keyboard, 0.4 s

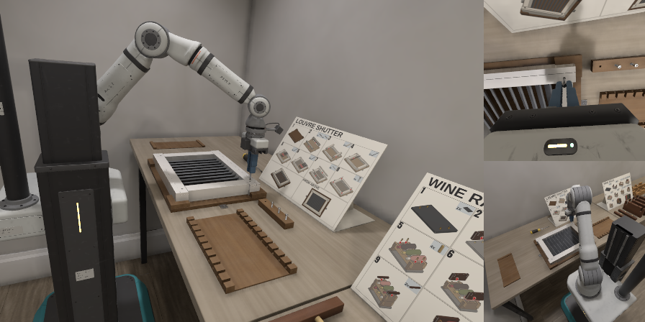R 66 343 935, -1 100 1, 44 1 -90, 8. Base. Camera 445, 3 32 95, 100 -9 0

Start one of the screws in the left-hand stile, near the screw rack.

> f3 x8
